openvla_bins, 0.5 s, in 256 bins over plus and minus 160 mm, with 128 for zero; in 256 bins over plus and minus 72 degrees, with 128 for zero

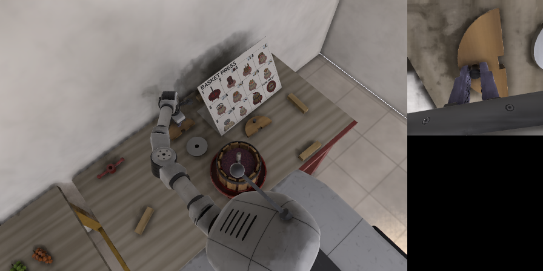R -130 -63 1583, 8 43 90, 63 67 -38, 16. Base. Camera 2147, -8 -44 -90

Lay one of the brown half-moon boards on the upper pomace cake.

125 112 36 128 128 128 0 128 128 128
